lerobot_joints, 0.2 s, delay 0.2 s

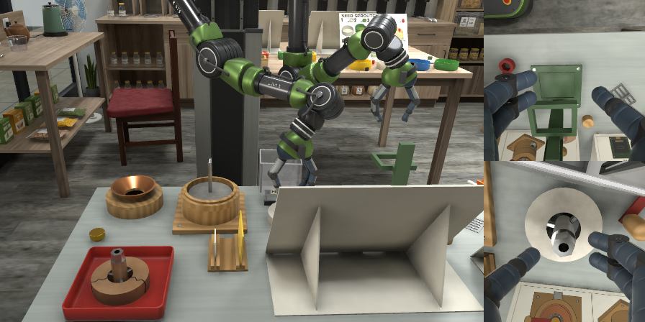R joints -48 37 50 -34 -109 -61, 501 154 844, 0 0 -100, -23 97 0, 49, tips 0 -34 145, 12 32 147, -12 32 146. L joints 32 -4 133 -30 -99 -143, 345 454 982, 0 0 -100, 13 99 0, 55, tips 0 37 145, 12 -35 146, -12 -36 146. Torso joints 656. Base. Camera 1419 -36 1356, -90 6 -43, 6 100 1
{"right_j1.pos": -47.5, "right_j2.pos": 37.5, "right_j3.pos": 49.7, "right_j4.pos": -34.0, "right_j5.pos": -108.7, "right_j6.pos": -60.7, "right_grip.pos": 39, "right_thumb_x.pos": 0.0, "right_thumb_y.pos": -33.5, "right_thumb_z.pos": 145.0, "right_index_x.pos": 11.5, "right_index_y.pos": 32.0, "right_index_z.pos": 147.1, "right_middle_x.pos": -11.5, "right_middle_y.pos": 32.4, "right_middle_z.pos": 146.5, "left_j1.pos": 32.4, "left_j2.pos": -4.3, "left_j3.pos": 133.1, "left_j4.pos": -30.1, "left_j5.pos": -99.1, "left_j6.pos": -142.6, "left_grip.pos": 44, "left_thumb_x.pos": 0.0, "left_thumb_y.pos": 36.8, "left_thumb_z.pos": 145.3, "left_index_x.pos": 11.5, "left_index_y.pos": -35.4, "left_index_z.pos": 146.5, "left_middle_x.pos": -11.5, "left_middle_y.pos": -35.5, "left_middle_z.pos": 146.5, "t1.pos": 656.4, "forward.pos": 0.0, "left.pos": 0.0, "turn_left.pos": 0.0}

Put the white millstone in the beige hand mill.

{"right_j1.pos": -47.4, "right_j2.pos": 38.1, "right_j3.pos": 46.5, "right_j4.pos": -33.6, "right_j5.pos": -106.5, "right_j6.pos": -59.3, "right_grip.pos": 39, "right_thumb_x.pos": 0.0, "right_thumb_y.pos": -33.8, "right_thumb_z.pos": 145.0, "right_index_x.pos": 11.5, "right_index_y.pos": 31.8, "right_index_z.pos": 147.1, "right_middle_x.pos": -11.5, "right_middle_y.pos": 32.3, "right_middle_z.pos": 146.5, "left_j1.pos": 32.4, "left_j2.pos": -4.3, "left_j3.pos": 133.1, "left_j4.pos": -30.1, "left_j5.pos": -99.1, "left_j6.pos": -142.6, "left_grip.pos": 44, "left_thumb_x.pos": 0.0, "left_thumb_y.pos": 37.0, "left_thumb_z.pos": 145.3, "left_index_x.pos": 11.5, "left_index_y.pos": -35.8, "left_index_z.pos": 146.3, "left_middle_x.pos": -11.5, "left_middle_y.pos": -35.1, "left_middle_z.pos": 146.5, "t1.pos": 656.4, "forward.pos": 0.0, "left.pos": 0.0, "turn_left.pos": 0.0}
